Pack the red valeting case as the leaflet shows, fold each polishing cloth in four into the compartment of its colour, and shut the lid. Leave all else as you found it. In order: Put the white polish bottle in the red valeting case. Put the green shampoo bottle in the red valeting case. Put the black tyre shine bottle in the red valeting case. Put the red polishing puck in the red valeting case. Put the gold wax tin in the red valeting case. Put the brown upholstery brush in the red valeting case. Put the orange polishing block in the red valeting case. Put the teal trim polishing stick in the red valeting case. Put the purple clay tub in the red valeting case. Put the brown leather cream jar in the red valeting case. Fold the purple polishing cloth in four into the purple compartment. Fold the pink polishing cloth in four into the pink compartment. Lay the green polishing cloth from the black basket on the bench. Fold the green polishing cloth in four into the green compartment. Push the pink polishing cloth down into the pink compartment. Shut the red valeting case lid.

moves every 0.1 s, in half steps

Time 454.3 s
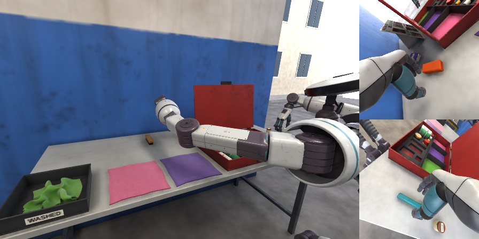C516 R717609582519598508409521465061t521517653i530599655m506599655e802561509 L493609564490597522408500460050t521477653i530407655m506407655e512572444

R515500502 B502507500
R519500504 B502509500
R519500504 B503510500
R519500504 B503510500
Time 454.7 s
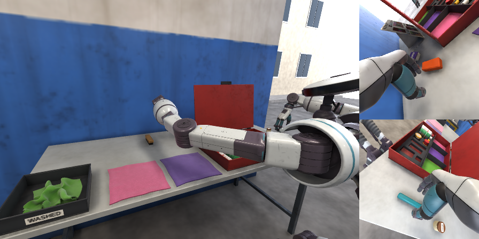C516 R717609582519598508408521465061t521517653i530599655m506599655e800561506 L489608563490597522408500460050t521477653i530407655m506407655e508572443

R521500503 B503511500
R526500503 B503512500
R528500504 B503513500
R528500504 B503514500
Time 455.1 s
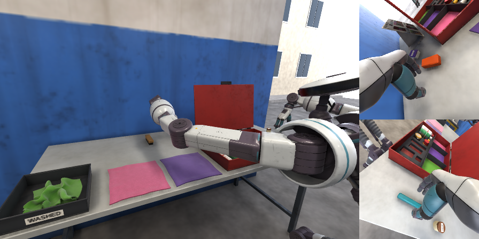C516 R718609582519598508409521465061t521517653i530599655m506599655e797562504 L485608562490597522408500460050t521477653i530407655m506407655e503572442

R529500505 B504515500
R531500506 B504516500
R531500506 B504516500
R531500506 B504516500
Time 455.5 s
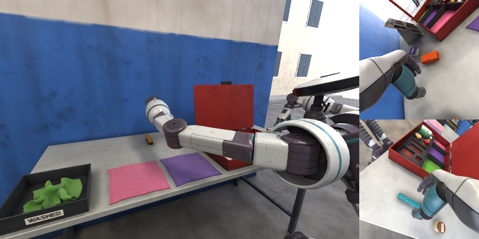C516 R717609582519598508409520465061t521517653i530599655m506599655e792562500 L477609561490597522408500460050t521477653i530407655m506407655e497572441

R534498506 B504516499
R534500506 B504517499
R534500506 B505517500
R533500507 B505517501
